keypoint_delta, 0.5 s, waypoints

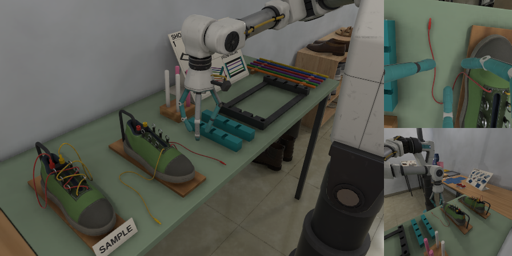R 23 501 757, 0 100 0, -91 0 -42, 44, tips 0 -27 200, 25 15 200, -25 14 200. Camera 1419, 0 54 84, 100 -1 0

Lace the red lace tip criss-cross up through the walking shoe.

R556569510473499483526500518t500517497i482489496m518490496
